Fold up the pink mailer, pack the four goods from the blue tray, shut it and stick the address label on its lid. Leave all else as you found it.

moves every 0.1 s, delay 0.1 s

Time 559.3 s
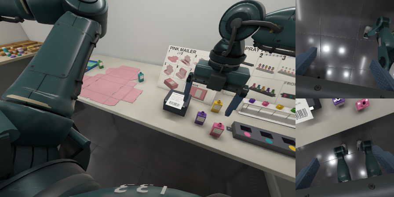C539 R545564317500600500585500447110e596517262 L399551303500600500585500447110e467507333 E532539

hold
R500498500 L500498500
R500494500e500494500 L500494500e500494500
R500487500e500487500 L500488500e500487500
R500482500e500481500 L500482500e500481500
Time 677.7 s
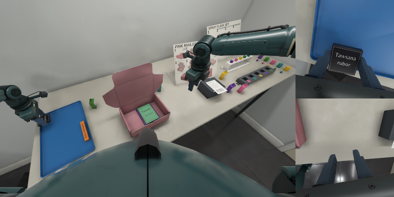C550 R559606355514599509576484563034e600526300 L361641332500600500556500417055e371548267 E500550

L521474494499496500500
L527475493500494500500
L531478491500493499500
L532483489500493499500
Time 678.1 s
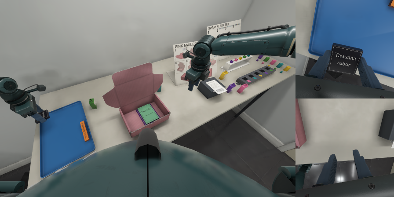C550 R559606355514599509576484563034e600526300 L369630329500600500561500421055e368544260 E500550

L533488489500493500500
L536492490499493500500
L544496488499491499500
L553500484500489499500
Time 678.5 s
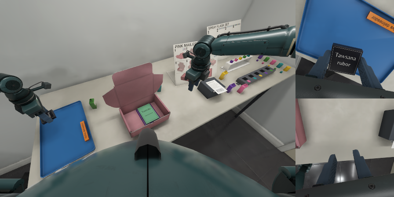C550 R559606355514599509576484563034e600526300 L382624325500600500568501427055e367543256 E500550

L557501482500488500500e501499508
L558501483500488500500e503498515
L558500484500488499500e505499520
L556499483500488499500
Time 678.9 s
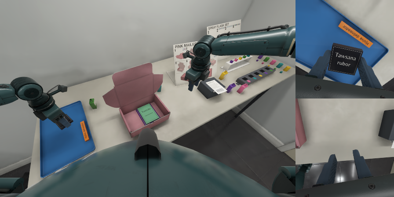C550 R559606355514599509576484563034e600526300 L408624317500600500581501441055e368543259 E500550

L549499486500489499500
L543501490499490499500
L539501494499490500500
L537501498500490500500
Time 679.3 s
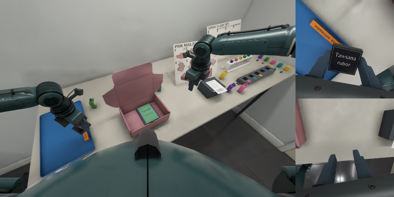C550 R559606355514599509576484563034e600526300 L429623311500600500589500455055e371543270 E500550

L537501503500489499500e520502534
L537502508500488499500
L538502513500487500500
L539504516500486500500
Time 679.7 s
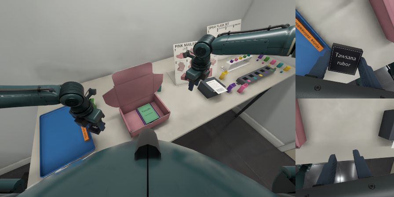C550 R559605355514599509576484563034e600526300 L445624312500600500595500470055e380544284 E500550

L543504523500483500500
L549504529500480500500
L553504532501478499500e550507536
L553504531501478499500
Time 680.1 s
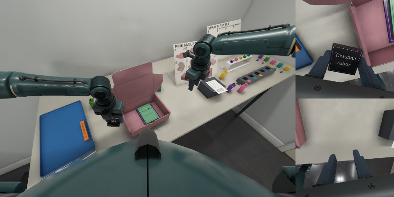C550 R559605355514599509576484563034e600526300 L465625321500600499600500495055e396548301 E500550

L552504532501478500500
L552504531500479500500
L547503529501481499500
L540502525501483499500
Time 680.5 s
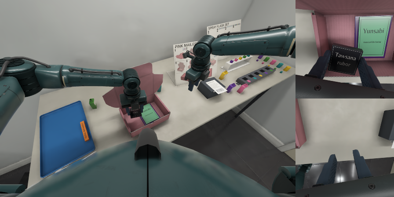C550 R559606355514599509576484563034e600526300 L488628334499600499596501528055e420553312 E500550

L529501519501487500500e533503506
L519501513501492500500e524501504
L509501508501496500500e512498502
L502500503e502500500
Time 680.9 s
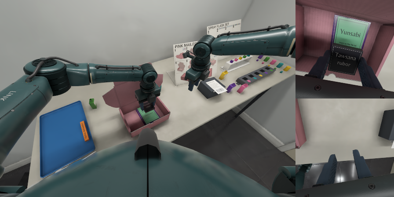C550 R559606355514599509576484563034e600526300 L501629342500600500589500545055e435555315 E500550

Le499500500
hold
hold
L499507503
